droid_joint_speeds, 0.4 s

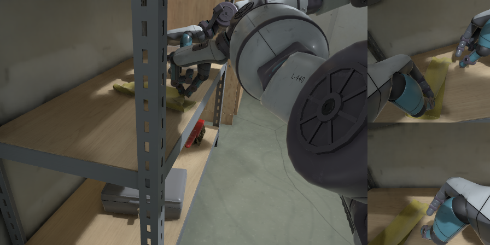R joints 27 49 -17 101 70 -22 17, 638 -292 513, 16 63 -76, 99 -9 13, 13, tips 22 35 153, 23 82 154, 8 54 93. L joints 54 14 -73 105 -24 -81 93, 542 -177 490, 21 -23 -95, -96 -22 -16, 0, tips 22 -47 152, 26 -65 154, 9 -56 78. Torso joints 298. Camera 359 517 757, 22 -86 -45, -96 -27 4

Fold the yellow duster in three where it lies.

[0.24, -0.36, 0.09, -0.09, -0.79, -0.51, 0.57, 0.89, 0.000, 0.000, 0.000, 0.000, 0.000, 0.000, 0.000, 0.000, 0.000, 0.00, 0.00, 0.00, 0.00, 0.00, 0.00, 0.00, 1.00, 0.000, 0.000, 0.000, 0.000, 0.000, 0.000, 0.000, 0.000, 0.000, 0.000]
